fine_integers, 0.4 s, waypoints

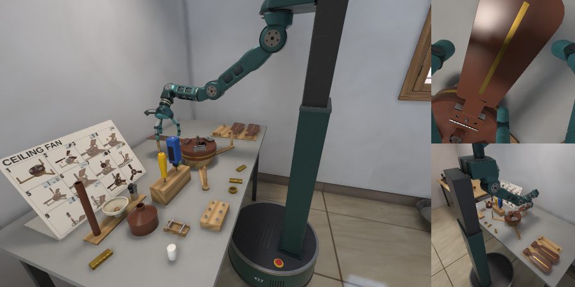R 601 154 852, -2 12 -99, 7 -99 -12, 123, tips 0 -70 152, 60 35 153, -61 35 152. Base. Camera -124 932 1249, 43 -81 -41, -89 -46 -3
60143,15401,85192,-30194,-1057,184,12324,0,-6992,15240,6048,3492,15264,-6062,3500,15210,0,0,0

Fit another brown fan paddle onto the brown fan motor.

57777,10363,87878,-30314,2347,104,12381,0,-7021,15228,6081,3491,15248,-6094,3507,15200,-1,0,0
